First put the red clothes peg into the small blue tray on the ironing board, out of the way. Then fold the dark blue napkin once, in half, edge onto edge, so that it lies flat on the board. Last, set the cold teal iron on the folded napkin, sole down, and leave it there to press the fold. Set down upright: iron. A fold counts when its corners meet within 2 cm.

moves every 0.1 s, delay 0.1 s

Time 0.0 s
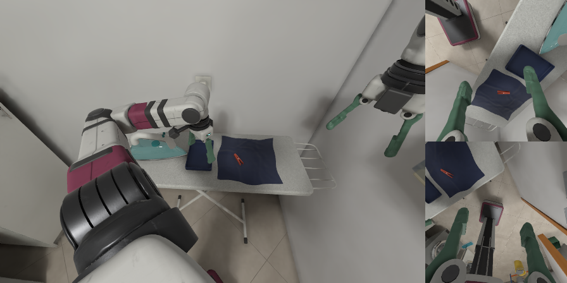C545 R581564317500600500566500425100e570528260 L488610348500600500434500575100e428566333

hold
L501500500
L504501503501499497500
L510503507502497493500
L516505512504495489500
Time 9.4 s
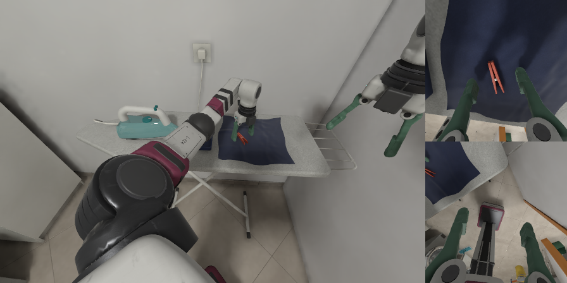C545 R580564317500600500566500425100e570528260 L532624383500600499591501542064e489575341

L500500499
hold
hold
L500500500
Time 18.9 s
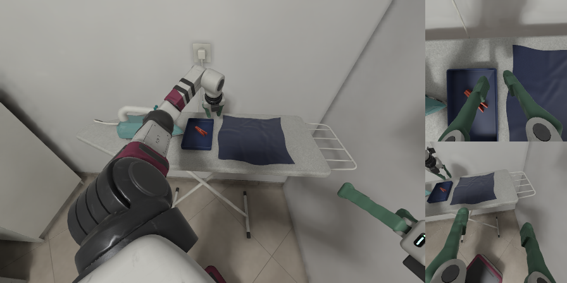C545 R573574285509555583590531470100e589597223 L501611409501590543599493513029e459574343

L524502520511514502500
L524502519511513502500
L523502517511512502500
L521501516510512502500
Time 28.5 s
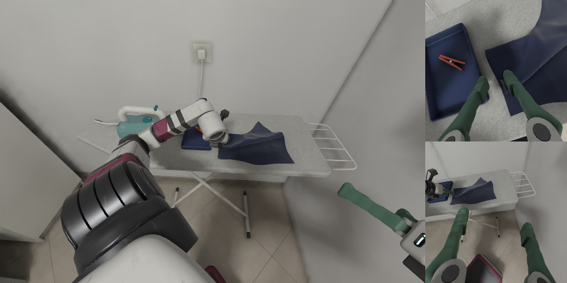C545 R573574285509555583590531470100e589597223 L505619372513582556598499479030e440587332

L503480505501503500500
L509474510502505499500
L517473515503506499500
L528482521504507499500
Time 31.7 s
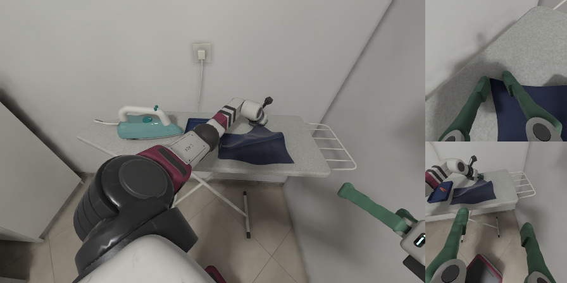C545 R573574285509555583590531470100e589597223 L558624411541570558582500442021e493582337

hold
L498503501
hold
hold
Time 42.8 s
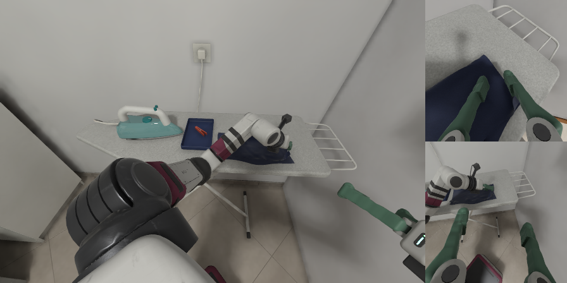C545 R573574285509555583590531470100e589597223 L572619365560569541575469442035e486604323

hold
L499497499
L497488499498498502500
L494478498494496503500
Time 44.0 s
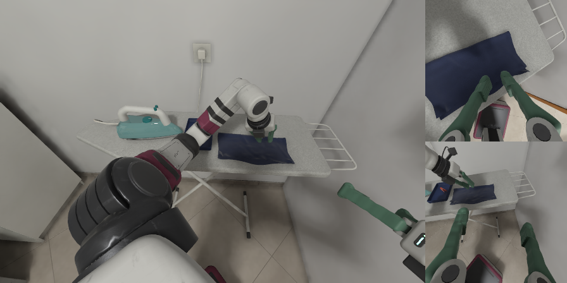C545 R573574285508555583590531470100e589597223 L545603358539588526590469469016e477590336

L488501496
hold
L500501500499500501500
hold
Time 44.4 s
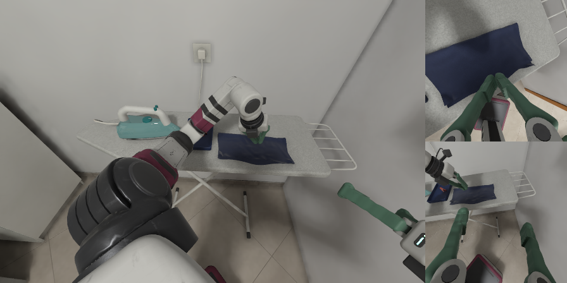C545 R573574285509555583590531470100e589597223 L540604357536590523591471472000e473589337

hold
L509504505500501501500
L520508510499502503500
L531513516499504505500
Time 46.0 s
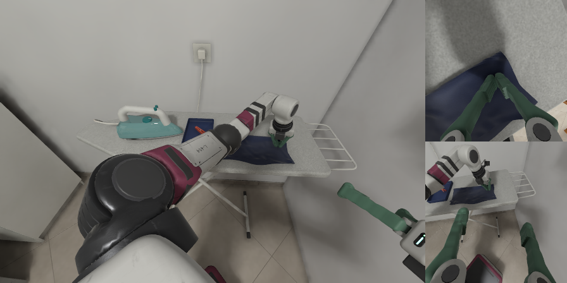C545 R573574285509555583590531470100e589597223 L570625372521597516591487460000e508578332

L503501508
L504501509
L503501508
L502501506
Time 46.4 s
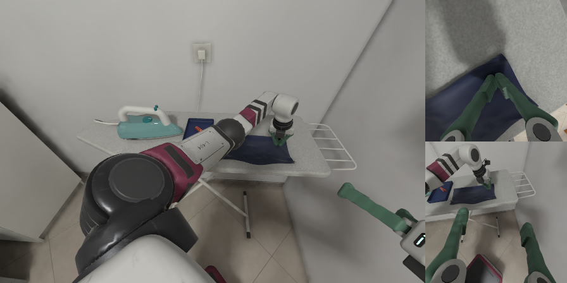C545 R573574285509555583590531470100e589597223 L571626375521597515591487460000e510573332

hold
hold
hold
L500492499500502500500
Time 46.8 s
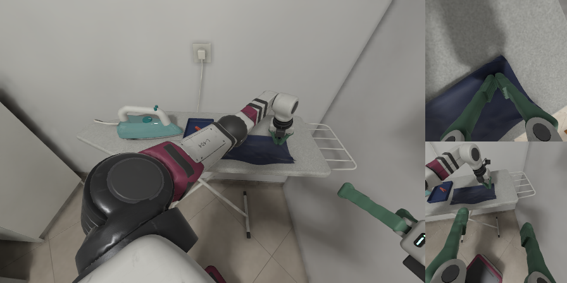C545 R573574285509555583590531470100e589597223 L571625376521597516591487460000e511571332

L501483496500504499500
L503478484499507499500
L505479470499510500500
L507487461499510500500
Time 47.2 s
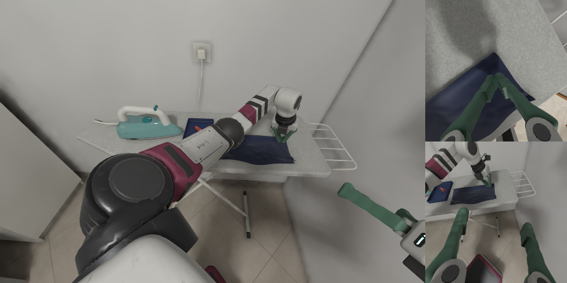C545 R573574285508555583590531470100e589597222 L572618371523596513587486453000e509573332

L508495458498509500500
L508503464498508500500
L506509474499506500500
L503515486499503500500
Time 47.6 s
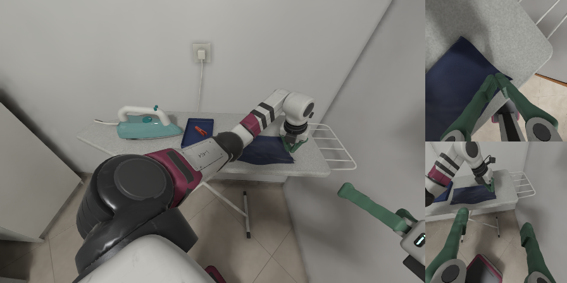C545 R573574285509555583590531470100e589597223 L575617356525596509580485442000e509582328

L500518495
L500514499
L501509499
L503505496
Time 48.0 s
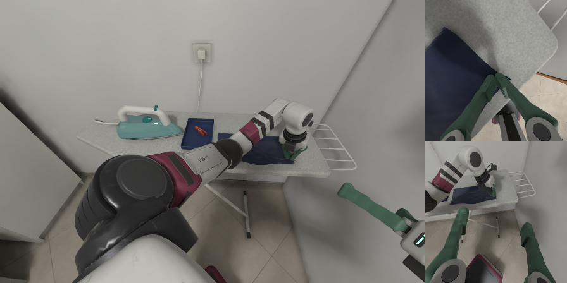C545 R573574285509555583590531470100e589597223 L576623353525596508579484441000e508586326

L506502493
L507500491
L507500491
L507501491
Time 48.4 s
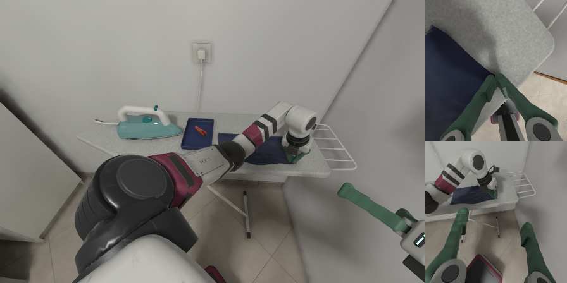C545 R573574285509555583590531470100e589597223 L578624350525596508579484441000e510587324

L506501493
L503503496
L501505498
hold
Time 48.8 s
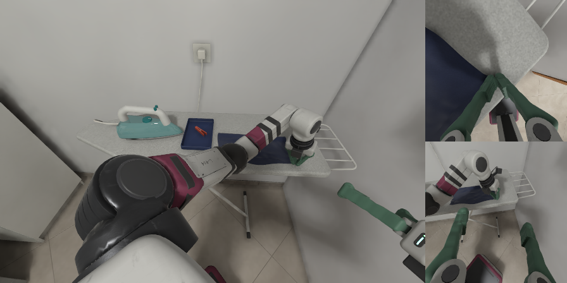C545 R573574285509555583590531470100e589597223 L580626348525596508579484441000e512588322

L500502500
L500496500
L500488500
L500479500
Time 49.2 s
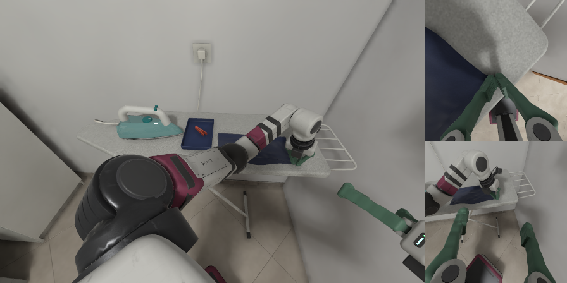C545 R573574285509555583590531470100e589597223 L580624347525596508579484441000e512587322

L499475500
L500478500
L500484500
L500492500
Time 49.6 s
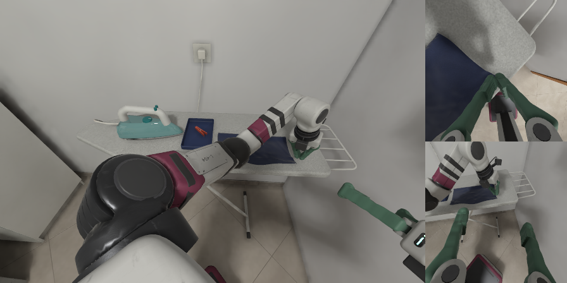C545 R573574285509555583590531470100e589597223 L580615347525596508579484441000e513583324

hold
hold
L488500501
L476501503501500500500
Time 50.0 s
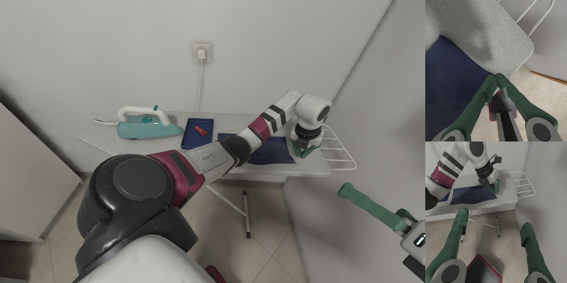C545 R573574285509555583590531470100e589597223 L579613347525596508579484441000e513582324

L463501506502500500500
L453501507503500500500
L448502508503499499500
L447503508502499499500
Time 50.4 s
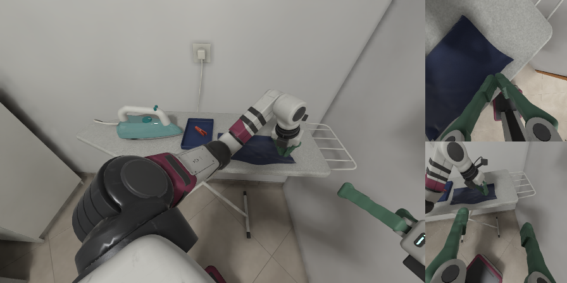C545 R573574285508555583590531470100e589597223 L562614350526596512579486441000e501590328

L446503508502500500500
L446502508503500502500
L446502508503499504500
L447503507502498506500
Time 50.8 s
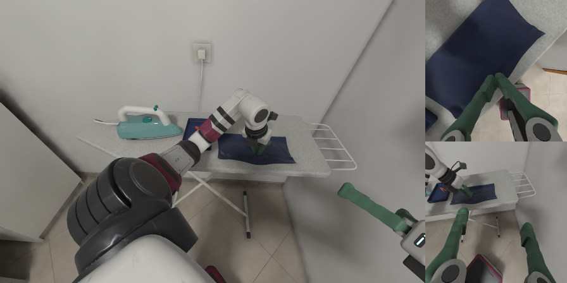C545 R573574285508555583590531470100e589597222 L539615354526595517580489441000e478595333

L452504506502498508500
L460507506502498508500
L476515504501499505500
L491520501
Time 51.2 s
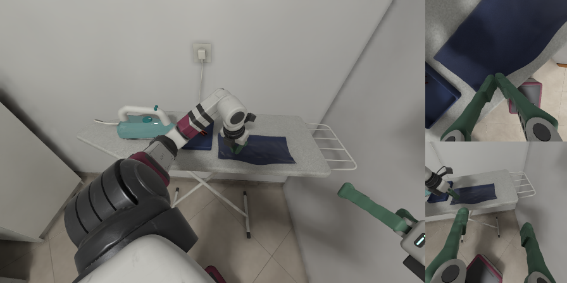C545 R573574285508555583590531470100e590597223 L520618356516597521582499443000e460591335

L498518500500500501500
L499512500
L495506500
L491501499
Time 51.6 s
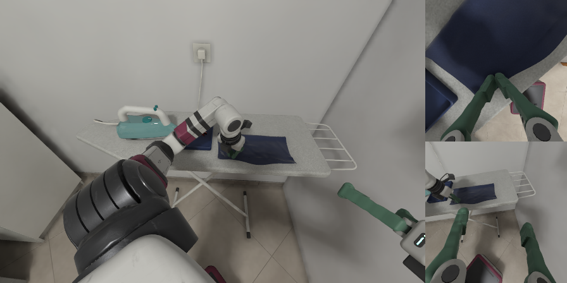C545 R573574285509555583590531470100e589597223 L518624356515597521582500443000e457595332

L489500499
L489500499
L489500499
L489500499
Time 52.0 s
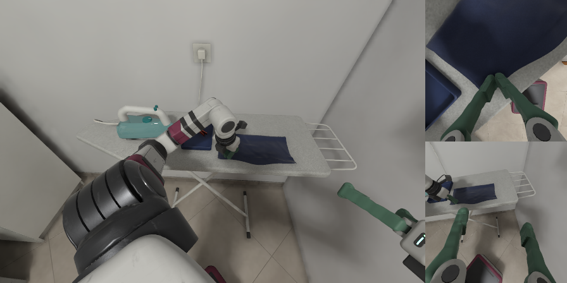C545 R573574285509555583590531470100e589597223 L514624356515597521582500443000e452593332

L488501499
L489501499
L489500500
L491500500
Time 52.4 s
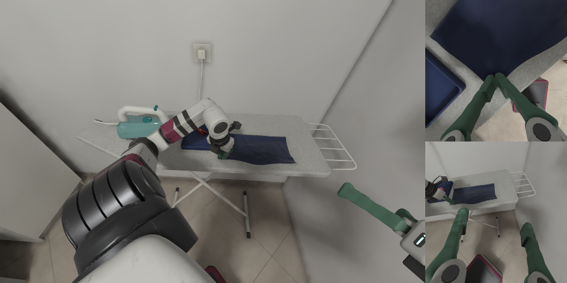C545 R573574285508555583590531470100e589597223 L509625356515597521582500443000e446591332

L494503499
L498504500
L500503500
L500500500
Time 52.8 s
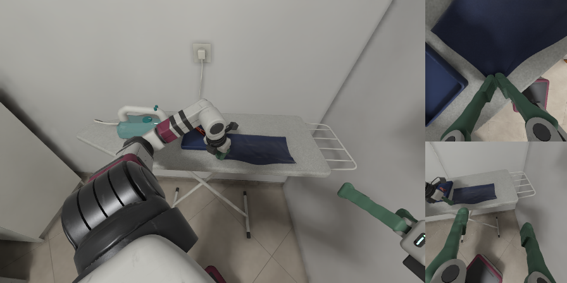C545 R573574285509555583590531470100e589597223 L507626356515597521582500443000e443589332

L500495500
L500487500
L501479500
L500475500
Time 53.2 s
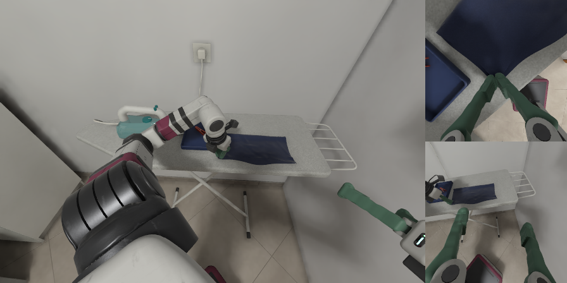C545 R573574285509555583590531470100e589597222 L507620356515597521582500443000e443586333

L500479500
L500485500
L500492500
hold
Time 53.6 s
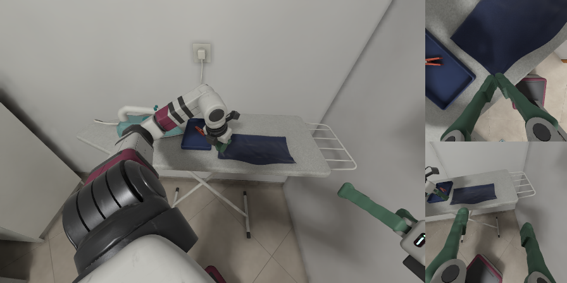C545 R573574285509555583590531470100e589597223 L507614356515597521582500443000e443582336

hold
R500499500 L500500500
R500495500e500496499 L500496500e501497500
R500489500e500489499 L500489500e501489500
R500481499e501482500 L500481500e501482500
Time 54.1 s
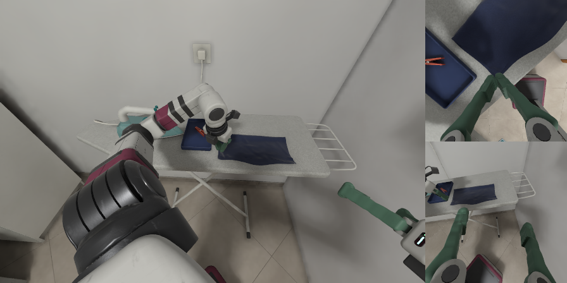C545 R573574285508555583590531470100e589597223 L507613356515597521582500443000e443582336

R500475499e503475501 L500475500e501477501
R500473499e504473502 L500473499e501475502
R500477500e501477501 L499477499e501478501
R500480500e500480500 L500480500e500480500
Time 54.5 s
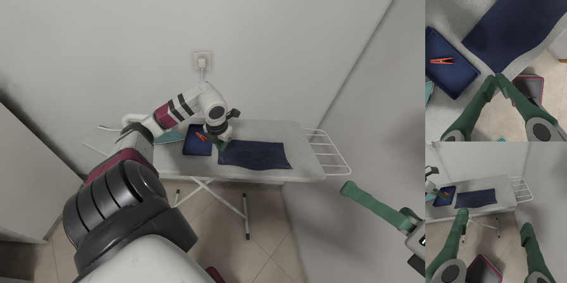C545 R573572285509555583590531470100e591595224 L507612356515597521582500443000e444580337

R500480500e500481499 L500480501e501481500
R500479500e500480500 L500479500e501480500
R500480500e499481499 L500480499e500480500
R500483500e496485498 L500483500e500482499
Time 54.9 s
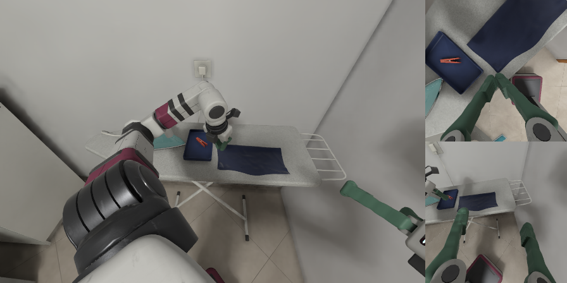C545 R573572285509555583590531470100e591596223 L507612356515597521582500443000e444581337

R500489500e494491496 L500490500e500488498
Re497498497
hold
L500499500
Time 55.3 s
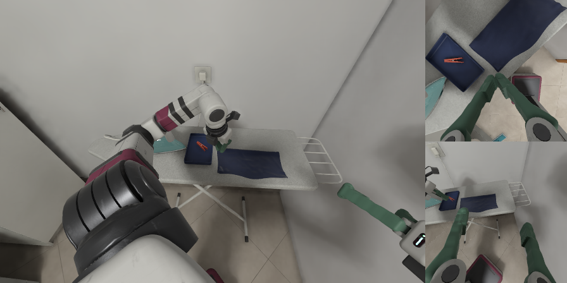C545 R573574285509555583590531470100e589597222 L507614356515597521582500443000e444582336

hold
hold
R499498499 L500498500
R499493499e500494500 L500493500e501494500
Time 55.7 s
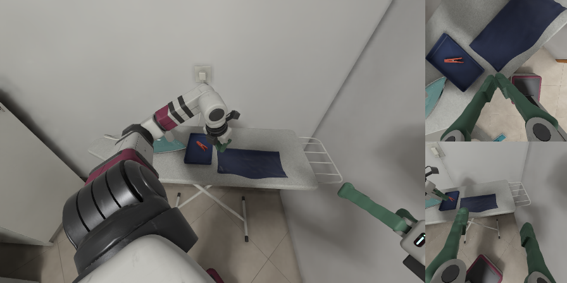C545 R573574285509555583590531470100e589597222 L507614356515597521582500443000e443581336

R500485500e500486499 L500485500e501486500
R500478500e501479500 L500478500e501479500
R500474499e503474501 L499474499e501476501
R500473499e504473502 L499473499e501475502
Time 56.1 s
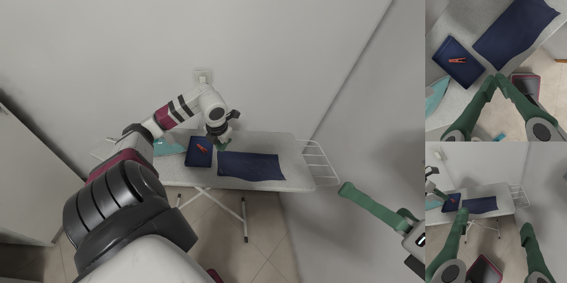C545 R573573285508555583590531470100e590598223 L507613356515597521582500443000e444582336

R500477500e501477500 L500477500e501479501
R500480501e499481499 L500480500e501480500
R500482501e498483498 L500482500e500481499
R500487500e495488496 L500487500e500485498
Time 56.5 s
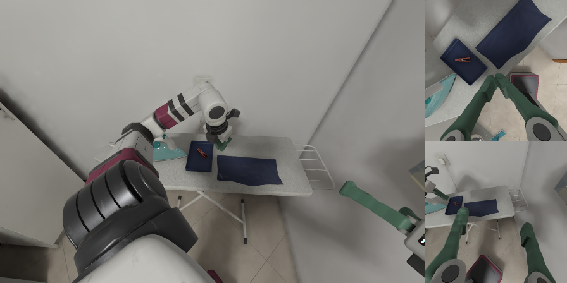C545 R573573285508555583590531470100e590596223 L507612356515597521582500443000e444580337

R500494499
hold
R500500500
hold
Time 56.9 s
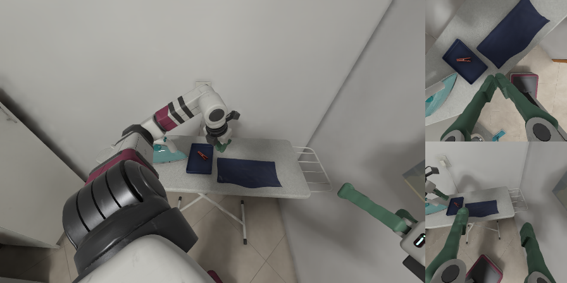C545 R573574285509555583590531470100e589597223 L507614356515597521582500443000e444582336

L500499500
L499499501500499500540
L495500504500496500540
L490501509499492499540
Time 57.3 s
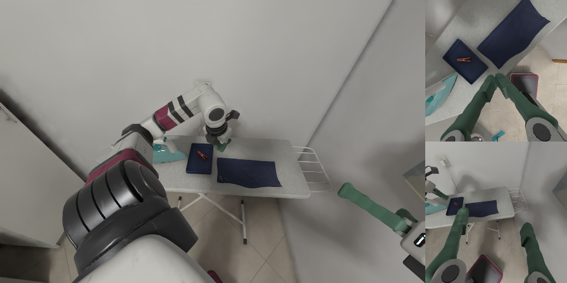C545 R573574285509555583590531470100e589597223 L506614356515597521583500444000e443581336

L484503515498487497540
L481503519498484496540
L479503520498483497540
L478504521498482497538
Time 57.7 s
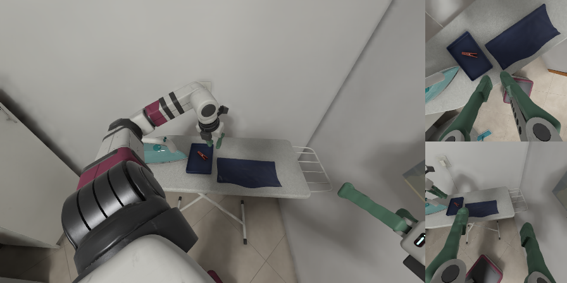C545 R573574285508555583590531470100e589597223 L499615363514597521592495462022e437576335

L478504521498482496500
L479503520498482496500
L478503520498482497500
L478504520498482497500
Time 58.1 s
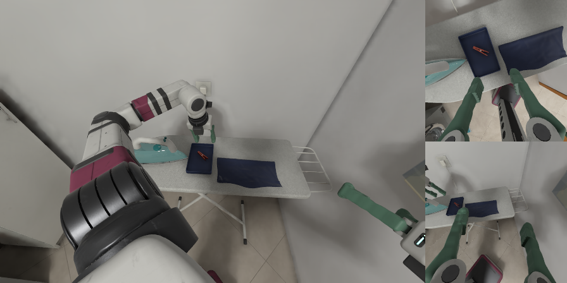C545 R573574285508555583590531470100e589597223 L490617372514597521599488489055e430569334

L478505519498482497500
L477504517498482497500
L476504516498482496500
L476504515498482496500
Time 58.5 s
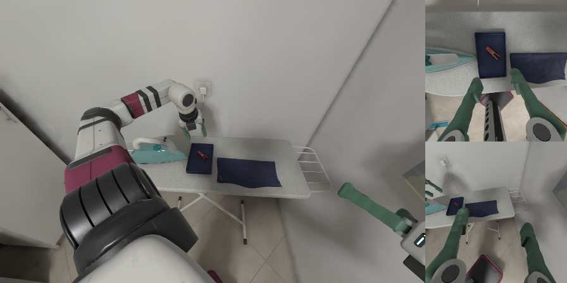C545 R573574285508555583590531470100e589597222 L480619380513597521597484517056e427565332

L476504513497482497500
L475504512497482497500
L475505512498482497500
L474505511498482497500
